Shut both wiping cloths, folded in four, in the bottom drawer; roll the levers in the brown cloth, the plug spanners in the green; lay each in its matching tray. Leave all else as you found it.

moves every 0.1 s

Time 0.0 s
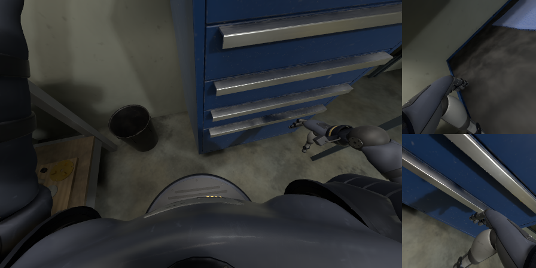C561 R600628317500600500489500599096t515488623i521606624m504606625r487607622l472604602e623569217 L490484359500600500511500401096t515512623i521394624m504394625r487393622l472396602e454492293 E494561

hold
E508496
E529487
E559472
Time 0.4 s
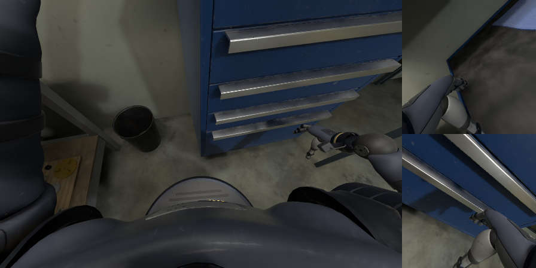C559 R605628310500600500495500600096t515488623i521606624m504606625r487607622l472604602e622569208 L498484359500600500505500400096t515512623i521394624m504394625r487393622l472396602e458492295 E497559

E591457
E619444
E640434
E651429
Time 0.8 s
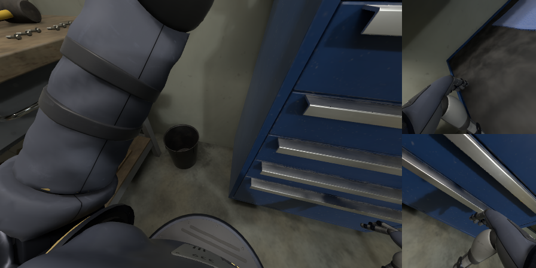C546 R628632242500600500545500589096t515488623i521606624m504606625r487607622l472604602e593574145 L558488337500600500455500410096t515512623i521394624m504394625r487393622l472396602e492496301 E526546

E652429
E642434
E621443
E592457
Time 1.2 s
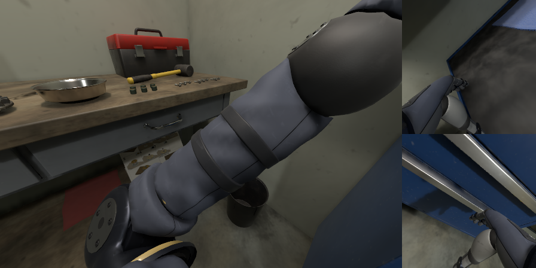C530 R611638162500600500587500549096t515488623i521606624m504606625r487607622l472604602e528580101 L607494279500600500413500451096t515512623i521394624m504394625r487393622l472396602e532502287 E560530

E557473
hold
hold
hold
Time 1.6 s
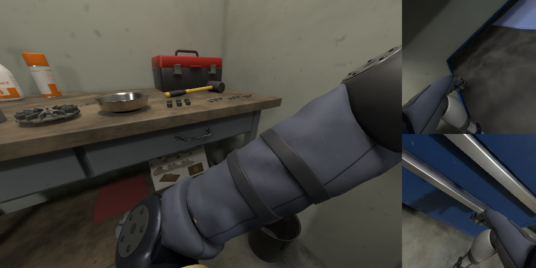C526 R601640145500600500593500536096t515488623i521606624m504606625r487607622l472604602e509581097 L613496262500600500407500464096t515512623i521394624m504394625r487393622l472396602e540504280 E569526

hold
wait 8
E490498
E468493
E436486
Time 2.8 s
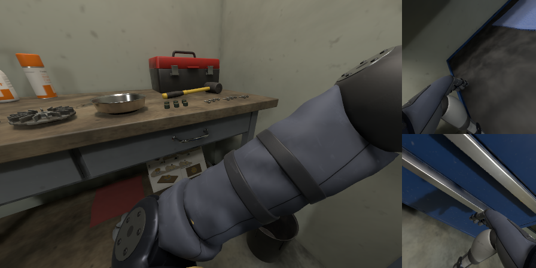C525 R604640149500600500592500540096t515488623i521606624m504606625r487607622l472604602e514581098 L612496266500600500408500460096t515512623i521394624m504394625r487393622l472396602e538504282 E566525

E403480
E375474
E357470
E351469
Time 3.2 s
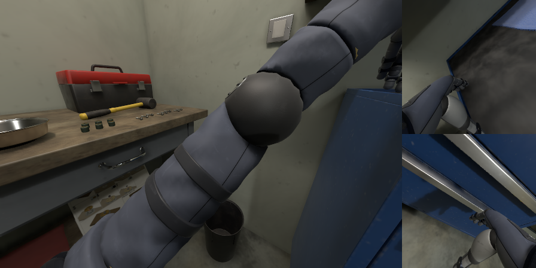C519 R627643208500600500563500577096t515488623i521606624m504606625r487607622l472604602e571584121 L580499315500600500437500423096t515512623i521394624m504394625r487393622l472396602e508507296 E539520

E357470
E374474
E401480
E437487
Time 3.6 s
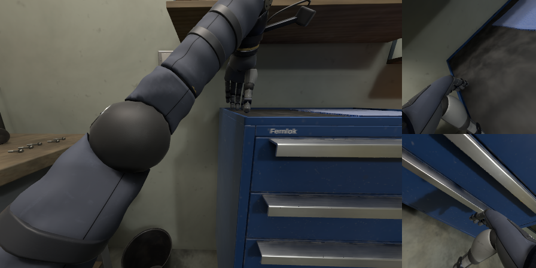C513 R616646282500600500512500599096t515488623i521606624m504606625r487607622l472604602e615587179 L518502348500600500488500401096t515512623i521394624m504394625r487393622l472396602e468509292 E506513

hold
hold
hold
hold
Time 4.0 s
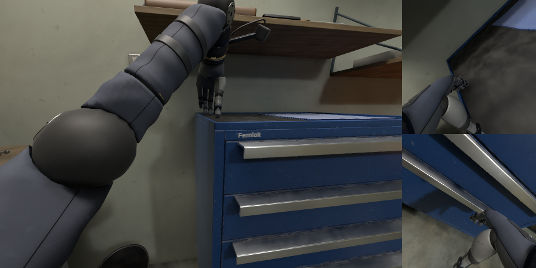C511 R609646296500600500501500600096t515488623i521606624m504606625r487607622l472604602e620587193 L505502350500600500500500400096t515512623i521394624m504394625r487393622l472396602e461510289 E500512

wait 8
E491501
E470504
E438508
E405512
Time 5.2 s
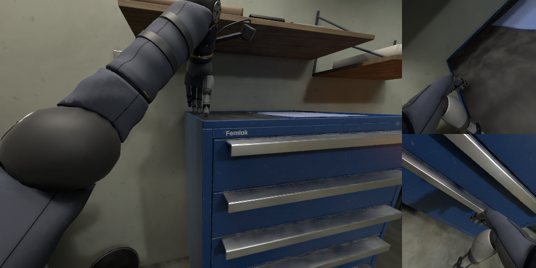C512 R600646307500600500490500600096t515488623i521606624m504606625r487607622l472604602e623587206 L492502350500600500510500401096t515512623i521394624m504394625r487393622l472396602e454510285 E494512

E377515
E359517
E352518
E356518
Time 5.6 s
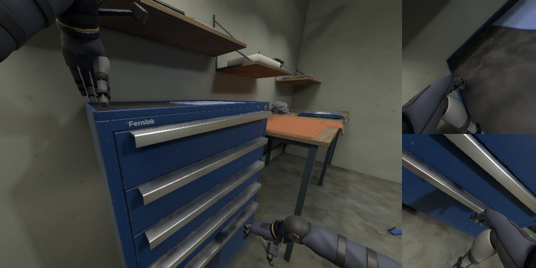C515 R550644348500600500445500584096t515488623i521606624m504606625r487607622l472604602e617585269 L434500335500600500555500416096t515512623i521394624m504394625r487393622l472396602e431508260 E466516

E372516
E398513
E433509
hold
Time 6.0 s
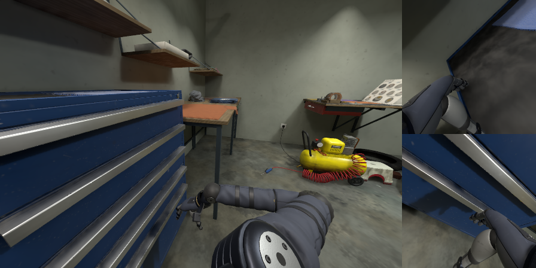C520 R476643359500600500409500541096t515488623i521606624m504606625r487607622l472604602e575584328 L385499287500600500591500459096t515512623i521394624m504394625r487393622l472396602e423507222 E434520

hold
hold
hold
hold
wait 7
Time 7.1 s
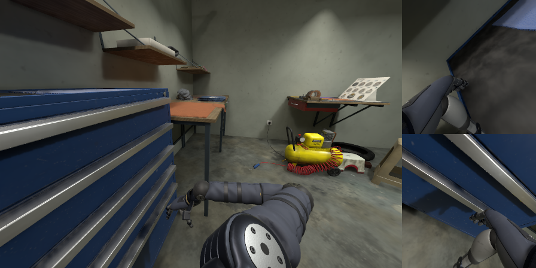C520 R470642358500600500407500537096t515488623i521606624m504606625r487607622l472604602e570583332 L382498281500600500593500464096t515512623i521394624m504394625r487393622l472396602e423506218 E431520

E492493
E470475
E446454
E433443
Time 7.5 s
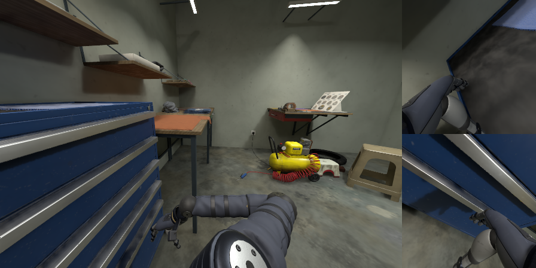C513 R452645354500600500403500523096t515488623i521606624m504606625r487607622l472604602e554586341 L375501265500600500597500477096t515512623i521394624m504394625r487393622l472396602e425509208 E423514

E443451
hold
hold
hold
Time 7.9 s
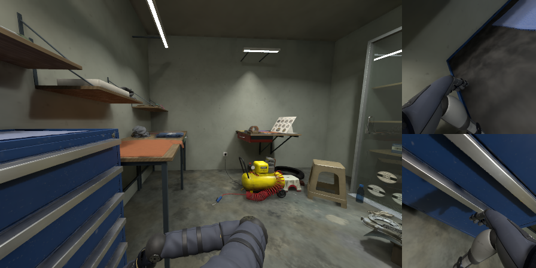C506 R432649345500600500400500508096t515488623i521606624m504606625r487607622l472604602e535590349 L371505246500600500600500492096t515512623i521394624m504394625r487393622l472396602e428513198 E414506

hold
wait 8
E503501
E514501
E532501
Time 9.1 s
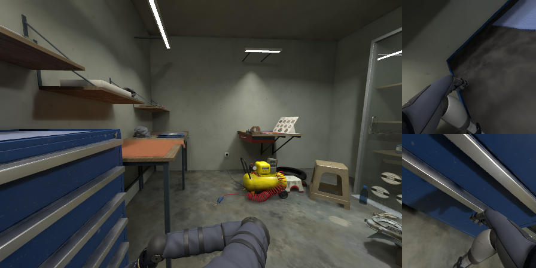C506 R435649347500600500401500511096t515488623i521606624m504606625r487607622l472604602e539590348 L371505249500600500599500489096t515512623i521394624m504394625r487393622l472396602e428512199 E416506

E555501
E578501
E600501
E620502
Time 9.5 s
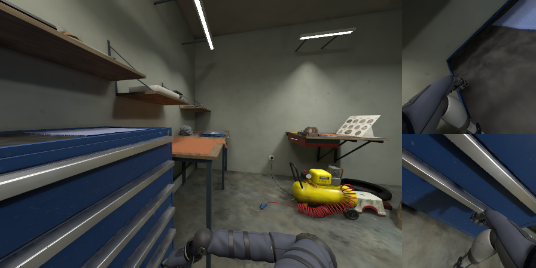C506 R479648360500600500410500543096t515488623i521606624m504606625r487607622l472604602e577590326 L386504289500600500590500457096t515512623i521394624m504394625r487393622l472396602e423512223 E435506

E638502
E654503
E667503
E676503
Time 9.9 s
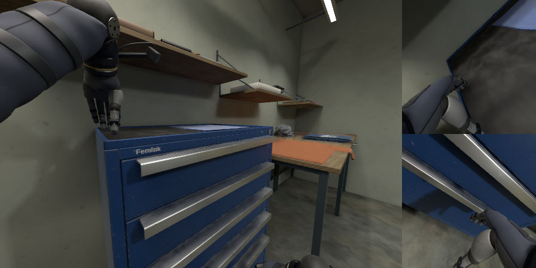C507 R565648340500600500456500590096t515488623i521606624m504606625r487607622l472604602e621589253 L448504342500600500544500410096t515512623i521394624m504394625r487393622l472396602e436512267 E474507

E683503
E686503
E685503
E681503
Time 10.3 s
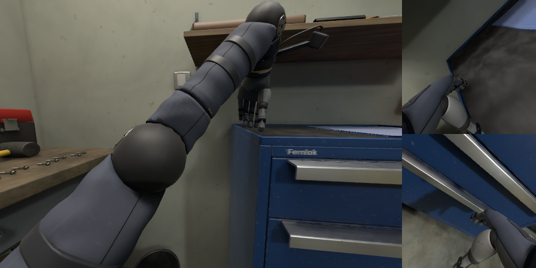C507 R625648253500600500534500594096t515488623i521606624m504606625r487607622l472604602e602589153 L545504339500600500466500406096t515512623i521394624m504394625r487393622l472396602e484512296 E520507

E673503
E663503
E649503
E633502
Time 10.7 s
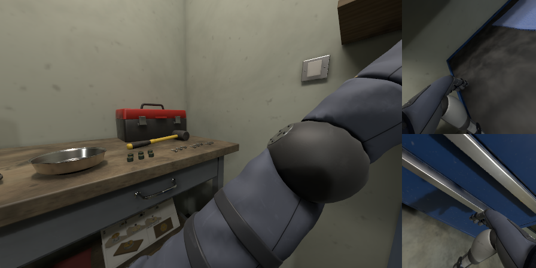C508 R612647162500600500587500550096t515488623i521606624m504606625r487607622l472604602e529589100 L606504279500600500413500450096t515512623i521394624m504394625r487393622l472396602e531511286 E560508

E614502
E593501
E571501
E547501
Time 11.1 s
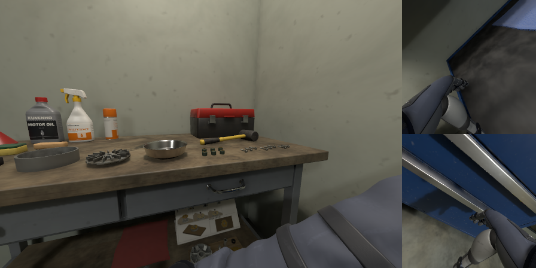C508 R578647121500600500599500512096t515488623i521606624m504606625r487607622l472604602e478588096 L618503231500600500401500487096t515512623i521394624m504394625r487393622l472396602e552511266 E583509

hold
hold
hold
hold
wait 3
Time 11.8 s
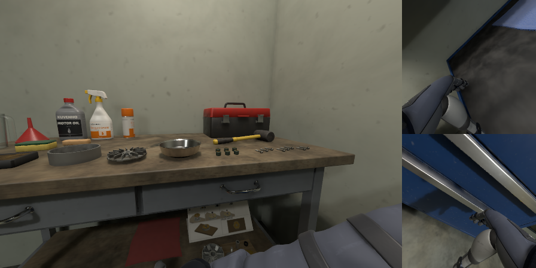C508 R572647116500600500600500507096t515488623i521606624m504606625r487607622l472604602e470588097 L618503223500600500400500493096t515512623i521394624m504394625r487393622l472396602e554511263 E586509

hold
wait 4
R499500501 L496494502
R498500503e497508504 L491488506
R497501504e495512506 L482486512500500498500e499492524
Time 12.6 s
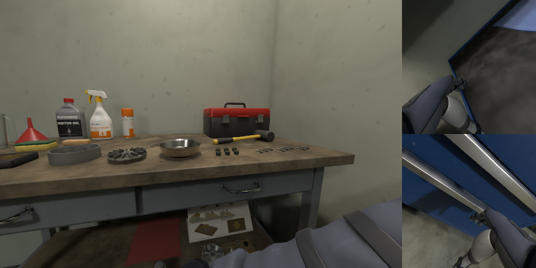C508 R571647117500600500600500507096t515488623i521606624m504606625r487607622l472604602e470590098 L615500225500600500400500493096t515512623i521394624m504394625r487393622l472396602e553510263 E586509

R496501505e495512507 L476489518500500496500e504494545
R495501506e494510507 L472494524500500495500e504496555
R494501507e494510507 L467498526500500494500e499497557
R494501507e493511508 L466501527501500493500e492496556
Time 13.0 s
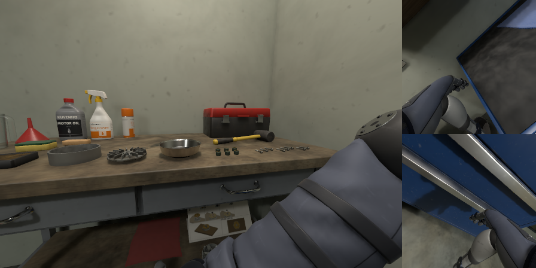C508 R569648119500600500600500507096t515488623i521606624m504606625r487607622l472604602e467594101 L603498235510600501401510493096t515512623i521394624m504394625r487393622l472396602e554508285 E586509

R493501507e493511509 L467501528501500493500e486494552
R494501507e493511509 L468500529500500494500e480493549
R494502507e494511509 L470500531500500494500e475493547
R494502508e494511509 L472501534501500494500e471495546
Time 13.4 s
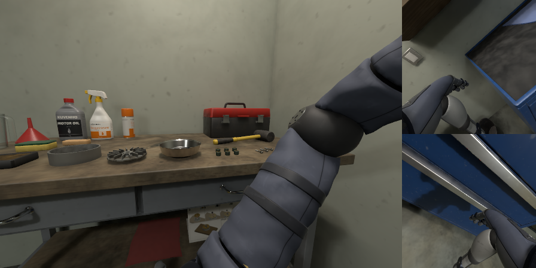C508 R566649122500600500600500507096t515488623i521606624m504606625r487607622l472604602e464599105 L590498248520598501402520493096t515512623i521394624m504394625r487393622l472396602e546505306 E586509

R494502508e494511509 L475500536501500493500e467498545
R495501506e495511509 L481500539500500493500e466501544
R495501506e495510509 L488501542500500494500e467506542
R495502506e495510510 L493506543501500495500e475513539
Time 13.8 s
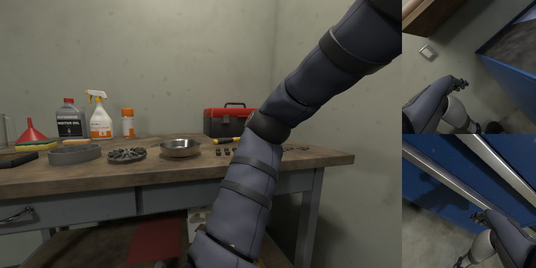C508 R564650125500600500600500507096t515488623i521606624m504606625r487607622l472604602e462604109 L584499265530595502405531493096t515512623i521394624m504394625r487393622l472396602e532505325 E586509

R494502506e495511511 L495510541501500496500e483520537
R494502506e495510511 L497515540500500496500e487525535
R494502507e495510511 L498517538500500496500e487527533
R495502507e496511511 L498518535500500497500e487526529
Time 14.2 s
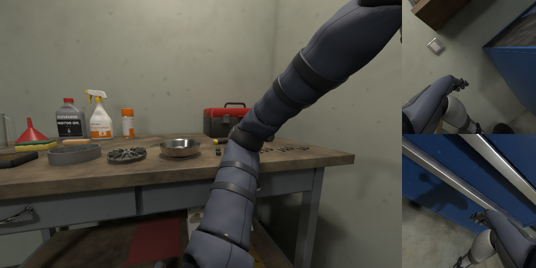C508 R561650128500600500600500507096t515488623i521606624m504606625r487607622l472604602e459608114 L583505282536593502407536493096t515512623i521394624m504394625r487393622l472396602e525516340 E586509

R496502506e497510511 L497517530500500498500
R497501504e497506507 L497515525500500498500
R501494502e501497497 L499498503499500500500
Re502494494
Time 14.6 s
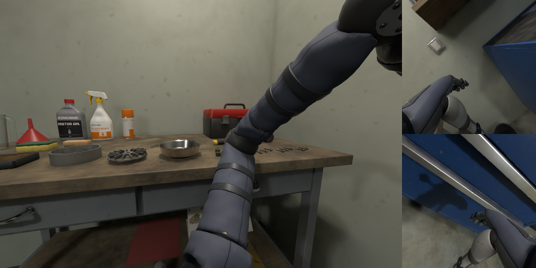C508 R561651129500600500600500507096t515488623i521606624m504606625r487607622l472604602e458611117 L582507284537593503407537494096t515512623i521394624m504394625r487393622l472396602e523519345 E586509

R501497500
L500501503500500500500
hold
L500498501
L500495499
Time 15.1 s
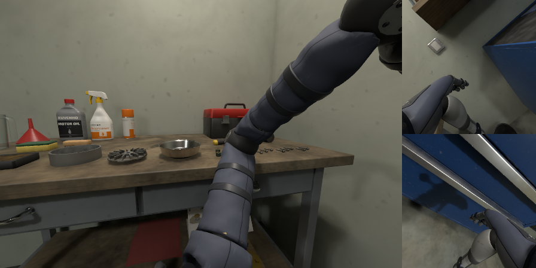C508 R561651129500600500600500507096t515488623i521606624m504606625r487607622l472604602e458610116 L582506283537593503407537495096t515512623i521394624m504394625r487393622l472396602e523519344 E586509

L501494496
L501495494
hold
L500499500
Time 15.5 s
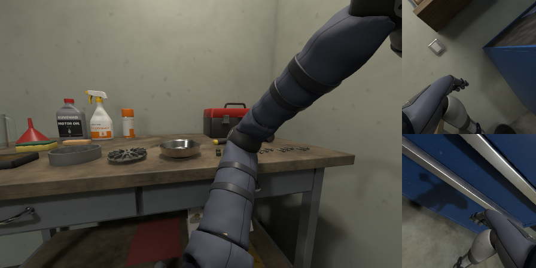C508 R561651129500600500600500507096t515488623i521606624m504606625r487607622l472604602e458610116 L583505282537593503407537494096t515512623i521394624m504394625r487393622l472396602e524517342 E586509

hold
hold
hold
R500499500
R500496500e500496500 L500501500e500498502
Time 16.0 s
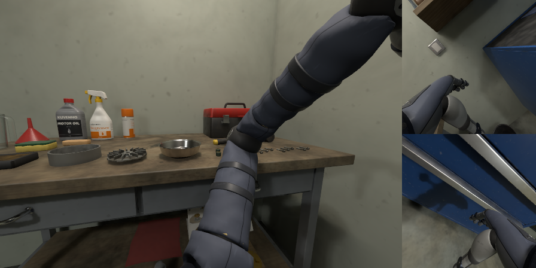C508 R561651129500600500600500507096t515488623i521606624m504606625r487607622l472604602e458610115 L583505282537593503407537494096t515512623i521394624m504394625r487393622l472396602e524517342 E586509

R500494500e500493500 Le500497503
R500492500e500491501 Le499496504
R500490500e500490501 Le499495504
R500488500e500488500 Le499494505
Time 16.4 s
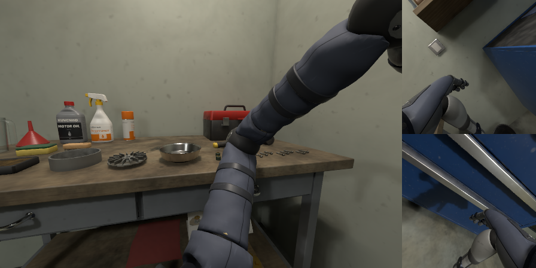C508 R561651129500600500600500507096t515488623i521606624m504606625r487607622l472604602e458611115 L583509282537593503407537494096t515512623i521394624m504394625r487393622l472396602e524519343 E586509

R500486500e500486500 Le499493505
R500484500e500484500 Le499492506
R500483500e500482500 Le499491506
R500482500e500481501 L500501500e499490507
